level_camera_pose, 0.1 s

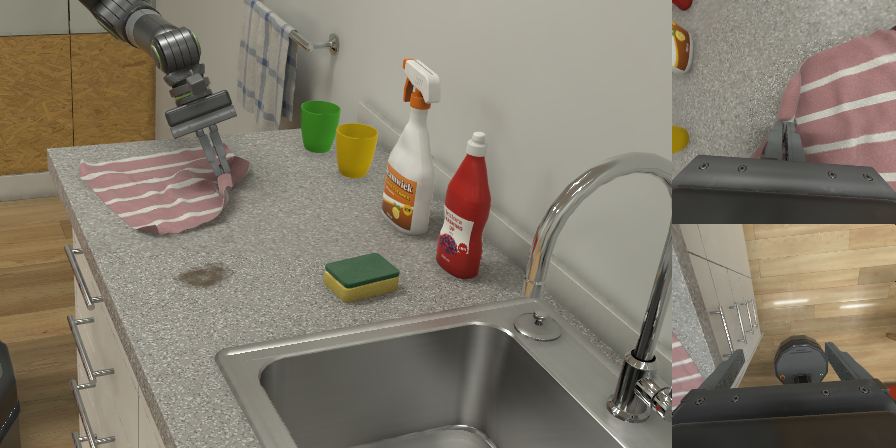R -510 592 1257, 0 100 0, -91 0 -41, 110. L -132 690 1508, 42 86 -29, -89 34 -29, 4. Camera 1643, 4 46 89, 100 -9 0
R372648564500600500409500459110 L467672627542586471411534471004

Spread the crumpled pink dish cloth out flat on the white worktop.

L465675628542586471411534471006
